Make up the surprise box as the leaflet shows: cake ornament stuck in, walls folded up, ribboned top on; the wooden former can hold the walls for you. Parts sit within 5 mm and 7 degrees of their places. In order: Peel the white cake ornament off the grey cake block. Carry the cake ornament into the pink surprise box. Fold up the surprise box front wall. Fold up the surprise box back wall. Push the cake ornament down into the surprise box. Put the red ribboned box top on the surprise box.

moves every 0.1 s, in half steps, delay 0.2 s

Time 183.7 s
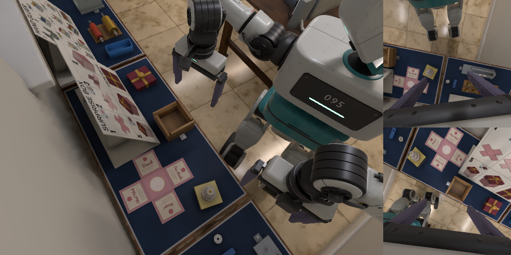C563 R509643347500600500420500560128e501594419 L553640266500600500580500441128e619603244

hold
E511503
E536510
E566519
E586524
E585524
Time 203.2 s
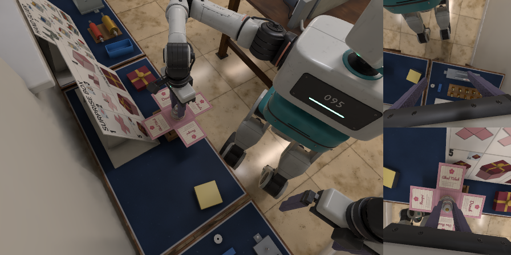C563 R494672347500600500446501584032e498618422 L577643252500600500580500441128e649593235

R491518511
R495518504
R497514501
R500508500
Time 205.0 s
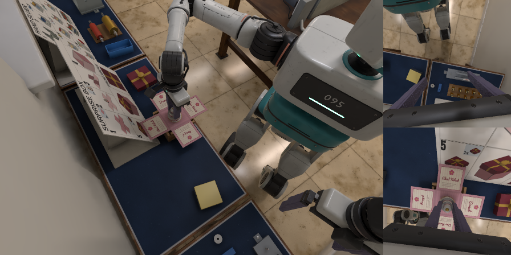C563 R491683350500600500445500584032e500619424 L577643252500600500580500441128e649593235

R498508499
R498506499
R497510498
R497512498
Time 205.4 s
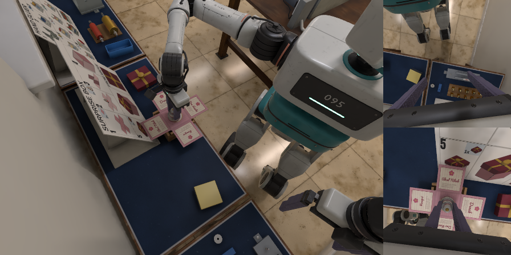C563 R491684350500600500445500584032e500619424 L578643252500600500580500441128e649593235

R497514498
R497518498
R497520498
R497522498
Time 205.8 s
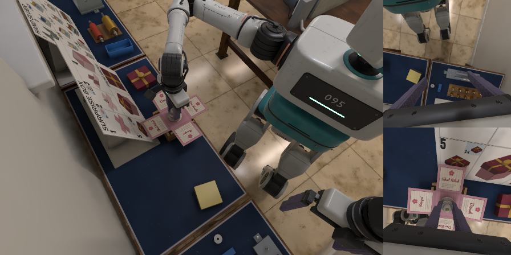C563 R491684350500600501445500584032e499619424 L578643252500600500580500441128e649593235

R498526499 L496500500
R498528499
R498530499
hold
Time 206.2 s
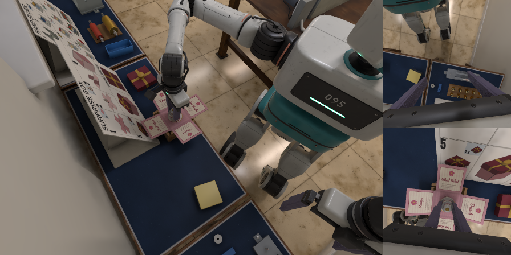C563 R491684350500600500445500584032e499619424 L578643252500600500580500441128e649593235

hold
hold
hold
hold
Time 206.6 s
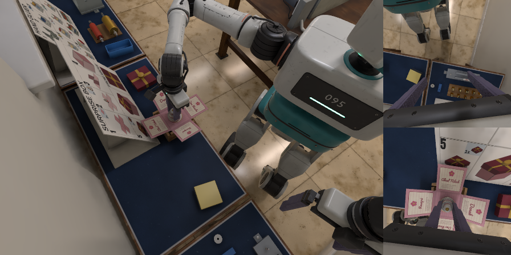C563 R491684350500600500445500584032e499619424 L578643252500600500580500441128e649593235

hold
R500524500
R499520502
R499514502
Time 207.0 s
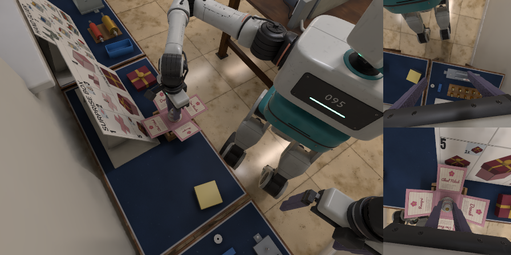C563 R491684350500600500445500584032e499619424 L578643252500600500580500441128e649593235

R500508500
R500502500
R500498500
R500496500
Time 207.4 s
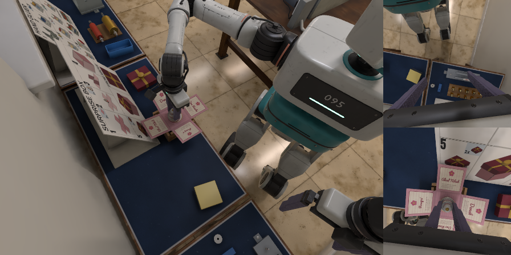C563 R491684350500600500445500584032e500619424 L577643252500600500580500441128e649593235

R500494500
R500492500
R500492500
hold
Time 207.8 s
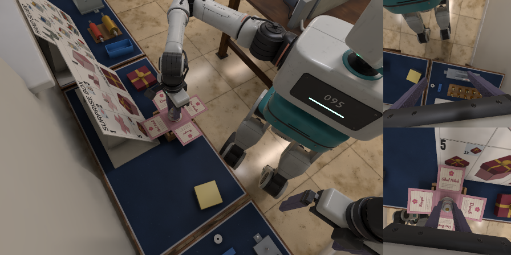C563 R491683350500600500445500584032e500619424 L577642252500600500580500441128e649593235

hold
hold
R503500502
R505500503
R507500504
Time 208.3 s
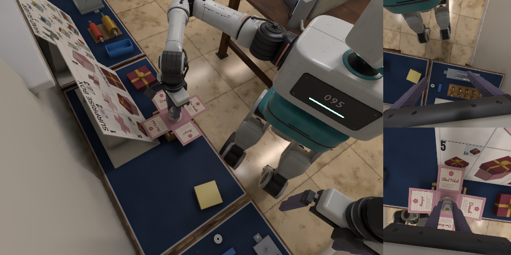C563 R491682350500600500445500584032e500619424 L577643252500600500580500441128e649593235

R505502503
R502504504
R501506503
R502506501
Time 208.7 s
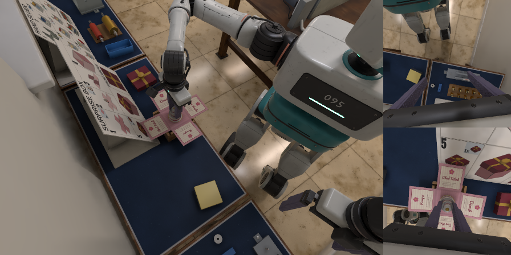C563 R492682351500600500445500584032e500619425 L577643252500600500580500441128e649593235

R503508499
R500508500
R500508500
R500508500
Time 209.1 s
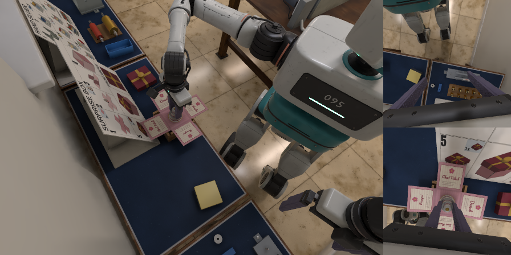C563 R493684351500600500445500584032e500619425 L577643252500600500580500441128e649593235

R500510500
hold
hold
hold
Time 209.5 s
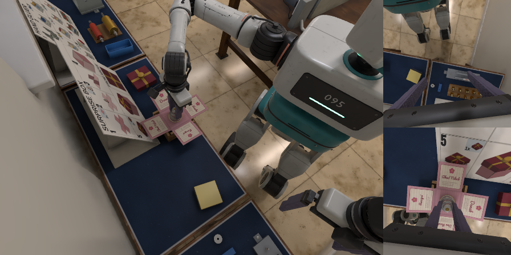C563 R493684351500600500445500584032e501619425 L577643252500600500580500441128e649593235

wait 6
R500508500
R498506499
hold
R497506498
R495506497
R495506497
R495506497
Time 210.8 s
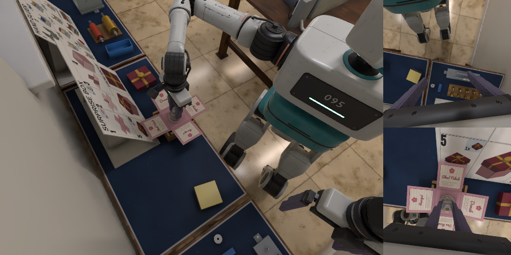C563 R493684351500600500445500584032e500619425 L577643252500600500580500441128e649593235

R493506496
R492506498
R494506499
hold
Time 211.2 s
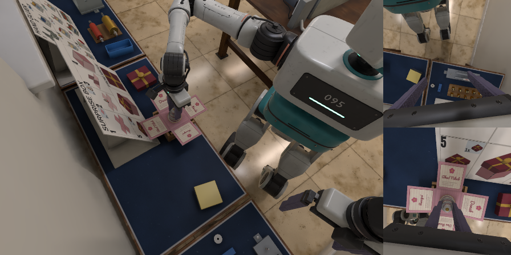C563 R492684350500600500445500584032e500619424 L577643252500600500580500441128e649593235

R496506500
hold
hold
hold
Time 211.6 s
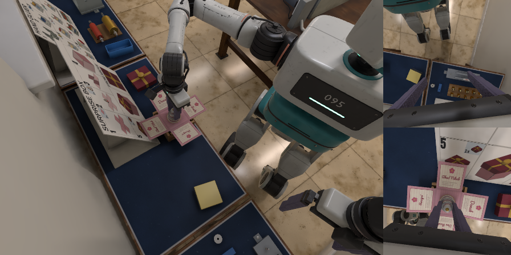C563 R491684350500600500445500584032e500619424 L577643252500600500580500441128e649593235

R496508500
R496510500
R496514500
R496516500
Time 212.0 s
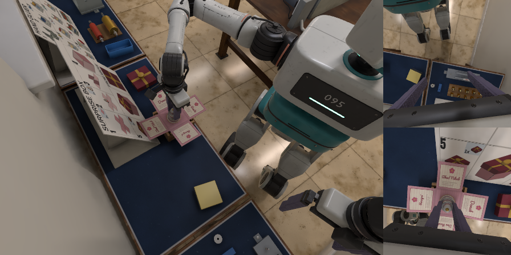C563 R491684350500600500445500584032e500619424 L578643252500600500580500441128e649593235

R496518500
R495522501
R495524501
R496526500
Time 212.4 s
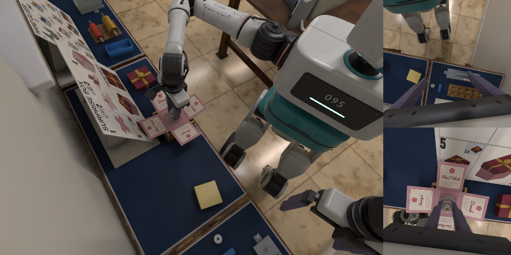C563 R491684350500600500445500584032e500619424 L578643252500600500580500441128e649593235

R495528501
R495528501
R496528502
R497528501500500500500
